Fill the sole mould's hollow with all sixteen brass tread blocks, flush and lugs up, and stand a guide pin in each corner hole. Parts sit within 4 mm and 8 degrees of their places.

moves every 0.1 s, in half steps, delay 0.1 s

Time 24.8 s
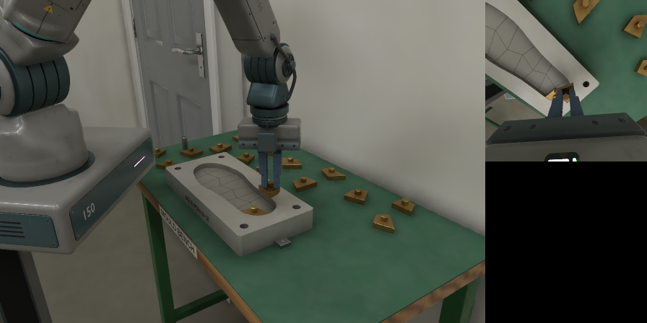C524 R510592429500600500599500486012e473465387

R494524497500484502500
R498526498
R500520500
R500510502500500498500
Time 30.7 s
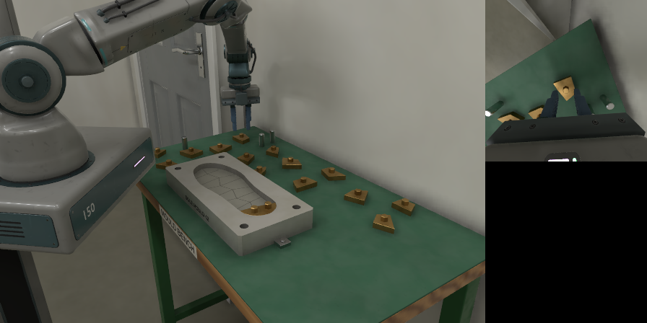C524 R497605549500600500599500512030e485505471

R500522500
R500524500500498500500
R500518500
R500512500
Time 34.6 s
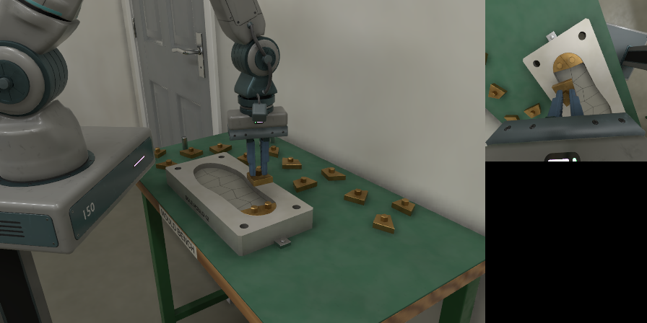C524 R506590438500600500400500493012e467454423

R501536494
R500526500
R500514500500500500500
hold
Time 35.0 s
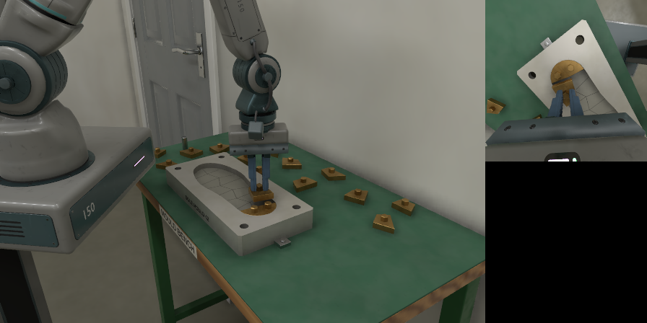C524 R506597436500600499400500499012e472458425

hold
hold
R500500500
R500504500
R500506500
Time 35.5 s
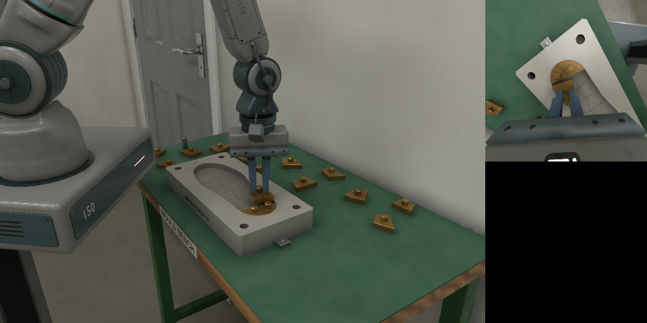C524 R506598435500600499400500499012e473458425

R500508500
R500510500
R502510498
R502508498
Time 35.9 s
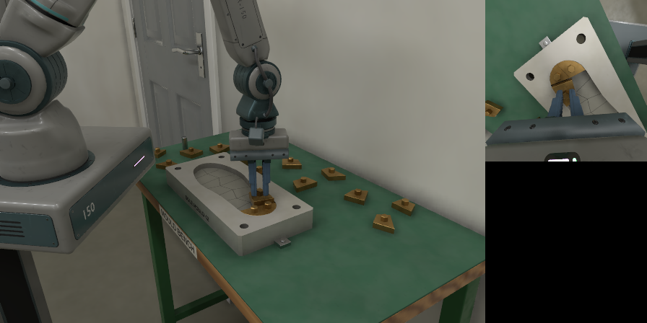C524 R506600435500600499400500499012e474460425

R502508498
R502506498
R502504498
R502502498
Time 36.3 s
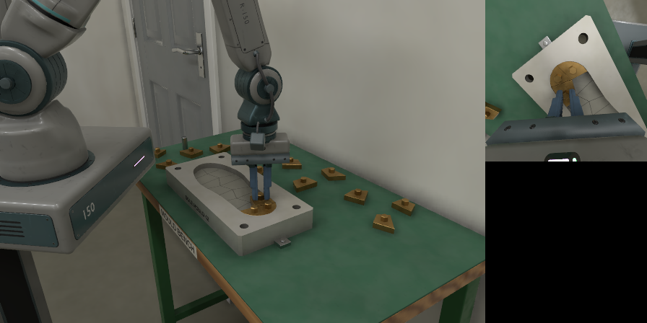C524 R506602435500600499400500499012e476461425

hold
hold
R500498500
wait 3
R500500500500500500510
R500500500500500500509
hold
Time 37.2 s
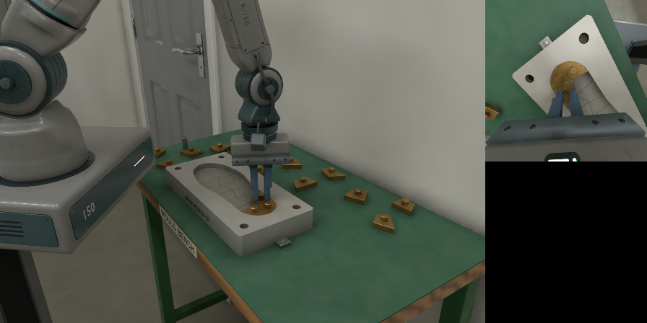C524 R507602435500600499400500499012e476461425

hold
hold
hold
R500494500
R498482500
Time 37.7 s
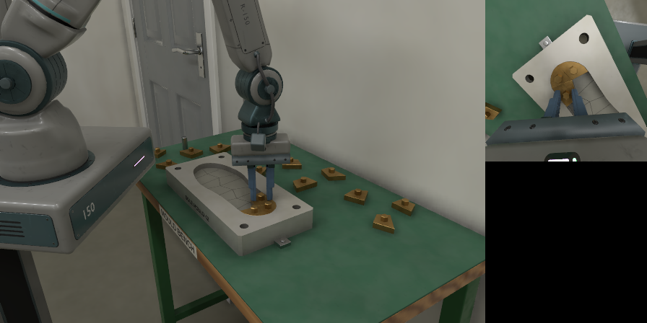C524 R507602435500600499400500499021e476461425

R498468504
R499460512500498500500
R505464533500492500509
R510478567500484500500
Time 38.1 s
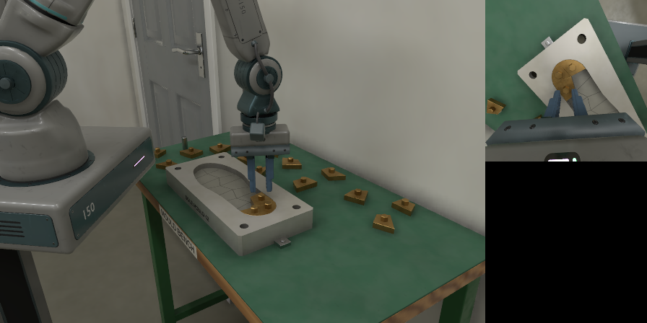C524 R506597436501600499400500499021e472458425

R515492600500478500500
R518500622500474500500
R519500632500472500500e513526559
R519500634500472500500
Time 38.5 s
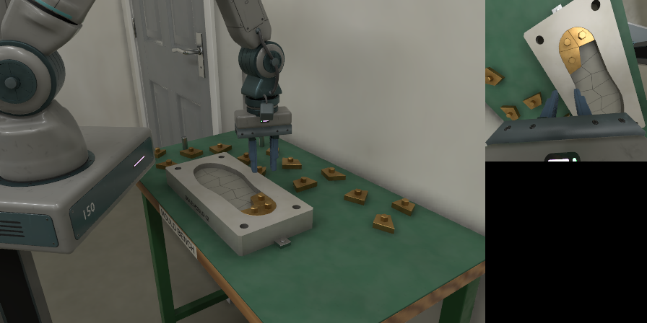C524 R509594454501600499401501485030e471458434

R521500632500472500500
R518500634502472500500
R519500634502472500500
R519500632500472500500
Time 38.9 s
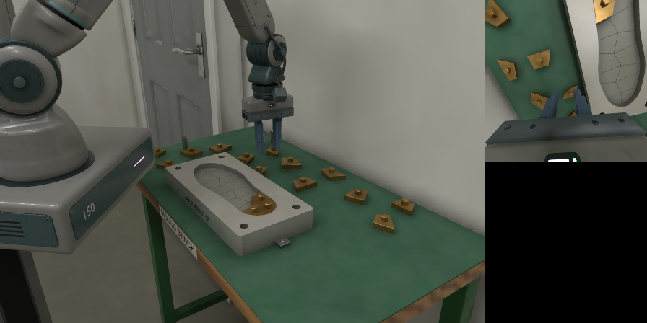C524 R514594482500600499406500465030e474465447

R519502628500472500500
R518504620502474500500e518554552
R515510600502478500500e516554546
R512526571502484498500e515552539
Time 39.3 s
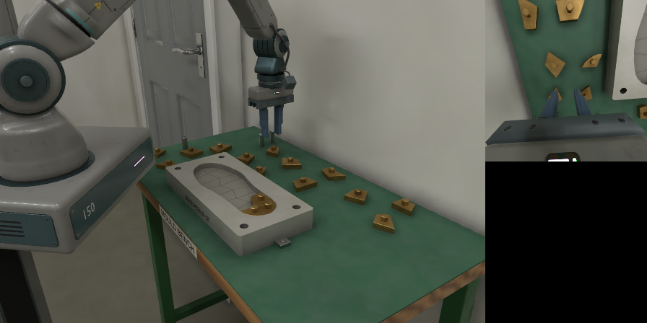C524 R518594509500600499415499447030e477476459

R506540545500490498500e511546531
R502542520
R502536504
R500522498
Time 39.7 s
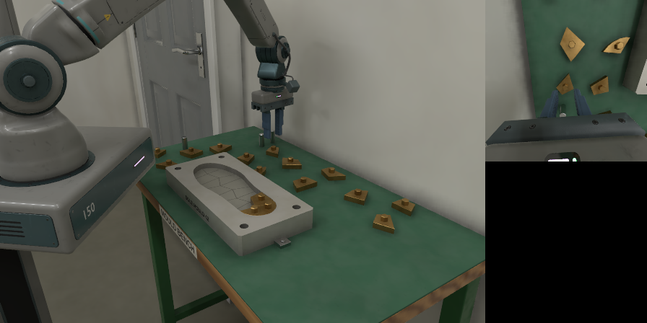C524 R519601520500600499420500440030e479485466

R500510500
R500504500
hold
hold
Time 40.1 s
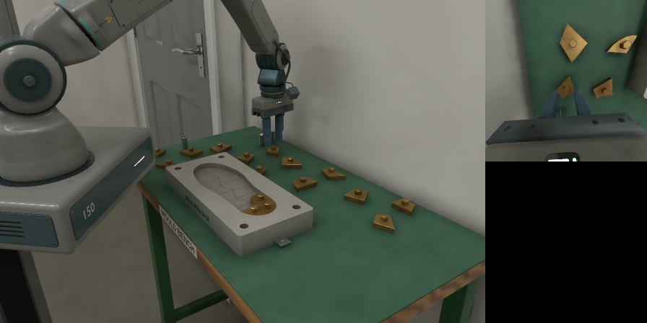C524 R519604520500600499420500441030e480487467

hold
R500506500
R500514500500498500500
R500522500
R500522500
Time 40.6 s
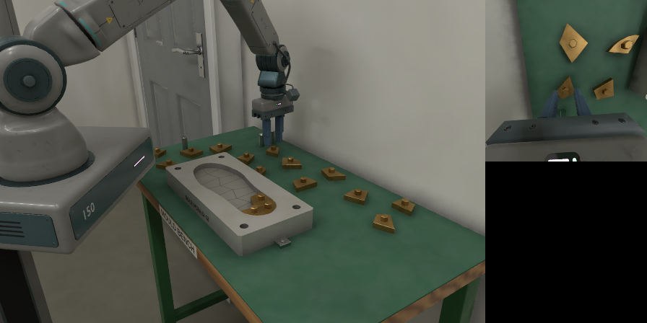C524 R519606520500600499420500440030e480488467

R500518500
R500512500
hold
hold
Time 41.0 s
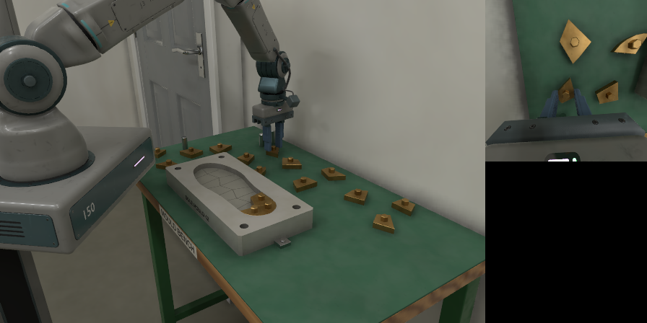C524 R519610520500600499420500440030e481491468

R500498498500500500470
hold
hold
R500500500
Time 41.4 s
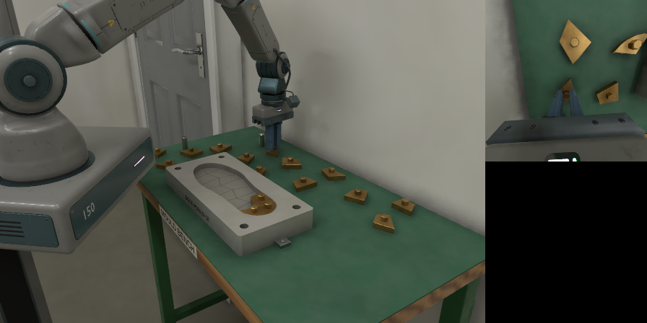C524 R519610520500600499420500440012e481491468

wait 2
R499488494500494500500
R494470481500484500500
R488438457502464500500
R480416430500442500500
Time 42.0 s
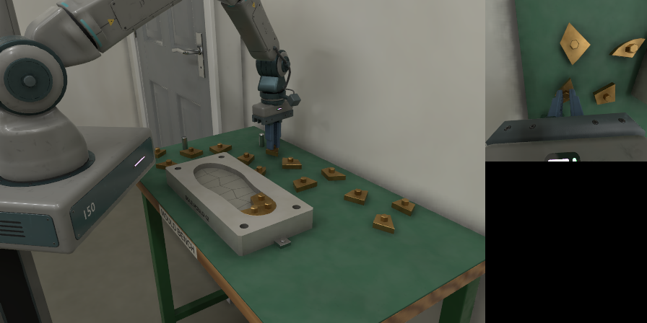C524 R519607518500600499423500436012e481488466

R478416410500426500500
R474434401500418500500
R475462397500414502500e500446402
R473482395500412502500e504462406
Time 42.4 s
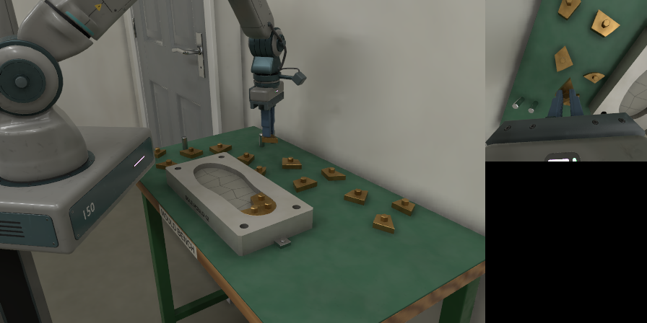C524 R514592502501600500462501408012e478472450

R473496393500412500500e502472410
R473498395500414500500e497474413
R473498395498414500500e495478415
R475498395498414500500
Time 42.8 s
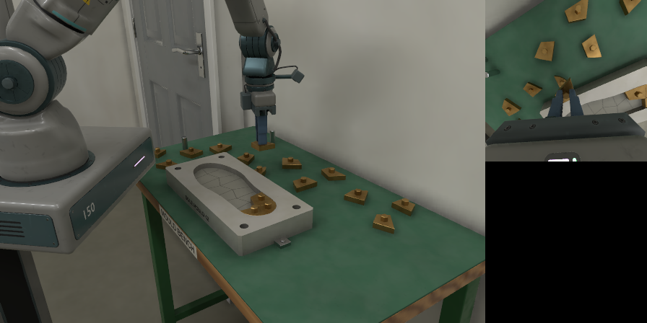C524 R509590480500600501523501403012e478464431

R473500393500414500500
R475500393500414500500
R475500393500414500500
R475500395498416502500
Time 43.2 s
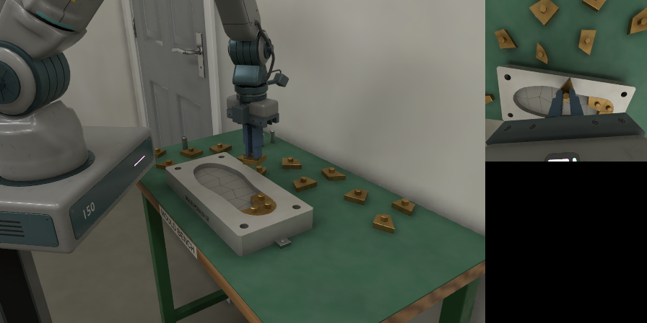C524 R503590458500600501575500434012e476461413

R478498404498422500500
R481502414498430500500e476500426
R485512437500448500500
R489524459500466500500
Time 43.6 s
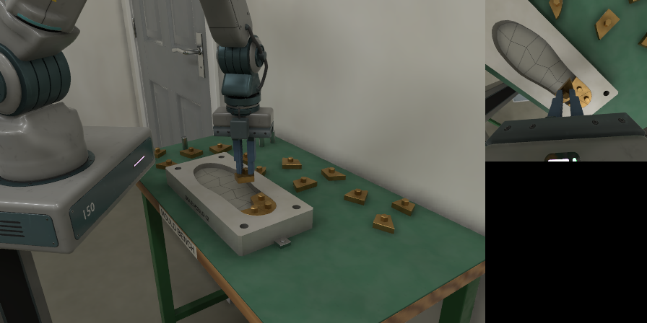C524 R498590438500600500599500484012e471459397

R496532480500482500500
R499534492
R500526498
R500514500
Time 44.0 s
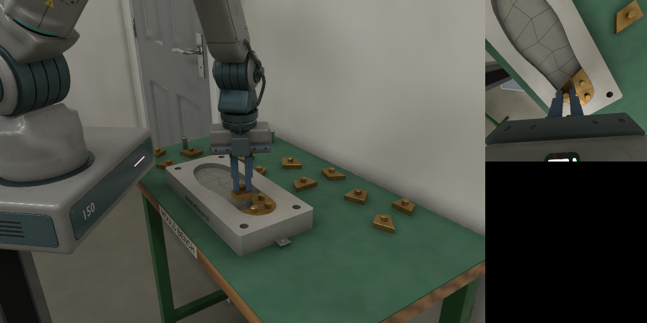C524 R497596433500600500600500501012e473463393

hold
R500500500
hold
hold
R500500500
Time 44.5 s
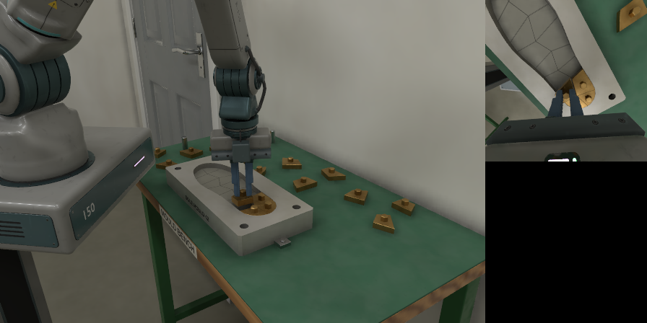C524 R497598433500600500600500500012e475464394

R500504500
R500508500
R500510500
R500508498
R500508496
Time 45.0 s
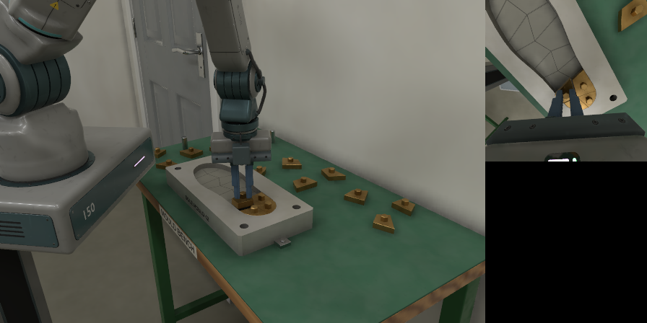C524 R497600433500600500600500500012e476465394

R503508494
R503508492
R503506490
R503504492
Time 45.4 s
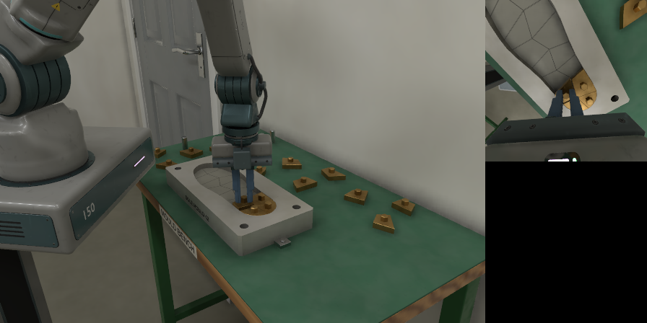C524 R497601432500600500600500500012e477466394

R503504494
hold
hold
R500502498500500500510
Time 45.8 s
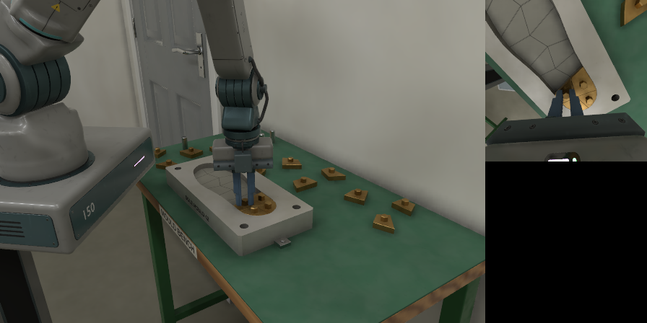C524 R498602431500600500600500501012e477466394

R500502498498500500509
hold
R500486502500500500500
R500472502
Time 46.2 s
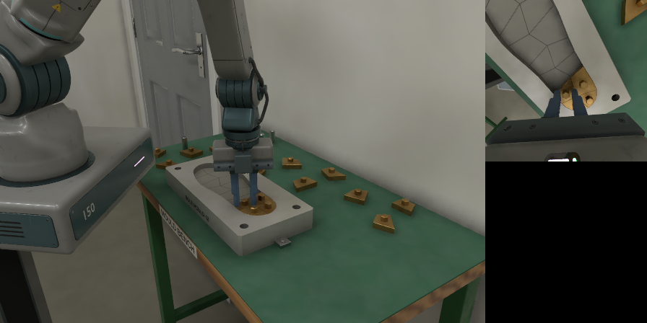C524 R498603430500600499600500501021e478466394

R506464503500502500500
R516464505500504500509
R543474514500514500500
R572488522500524500500
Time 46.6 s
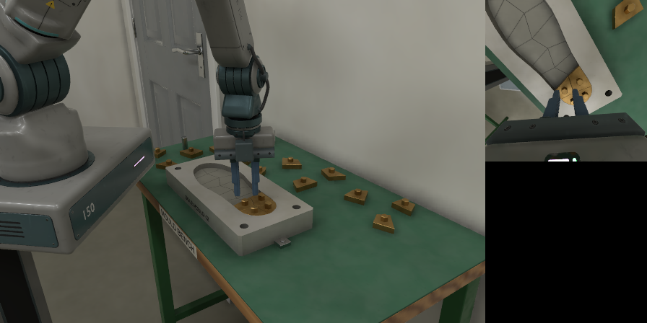C524 R499596431500600500600500499030e473463392

R600498533500532500500e544540504
R613500538500536500500
R619500538500538500500
R619502538500540500500
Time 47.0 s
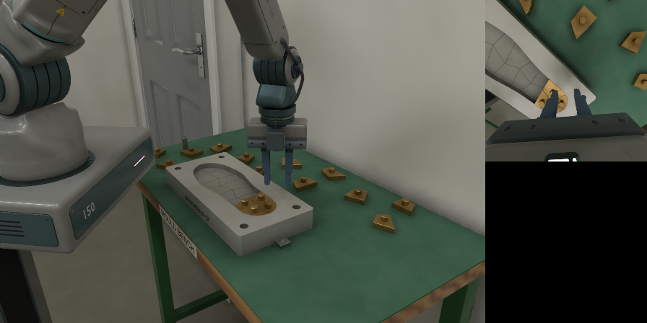C524 R518595437500600500598500478030e480470393

R619500538500540498500
R619500536500540498500
R612500534500536498500
R598504531500532500500e541562536
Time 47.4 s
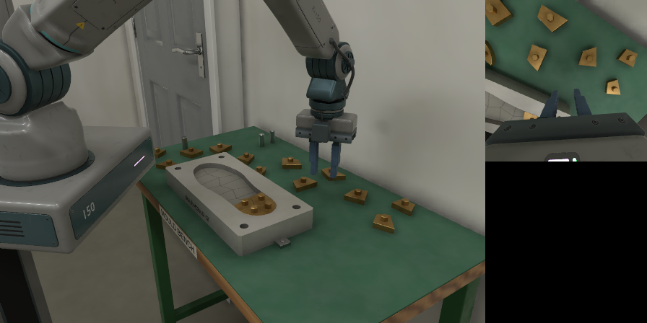C524 R543595445500600500588500452030e491481400

R572516522500524500500
R549532514500516498500
R526540506
R510538503500502498500
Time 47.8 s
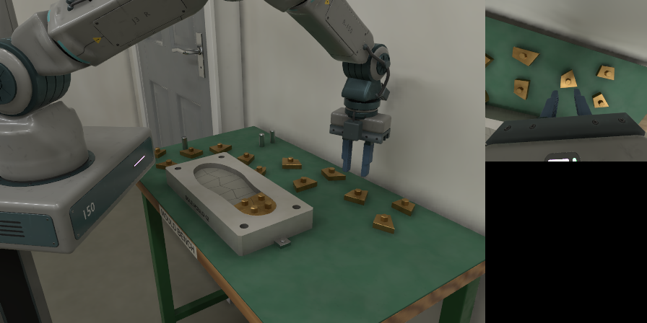C524 R559598450499600500578500437030e498493407

R502528498
R500516500
R500506500
hold
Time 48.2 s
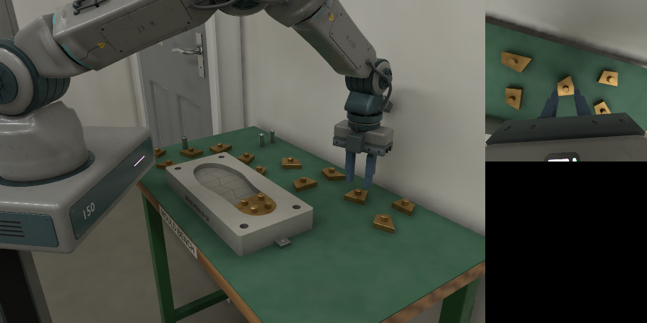C524 R560604450500600500577500436030e500497408

hold
R500500500
hold
R500506500
R500512500
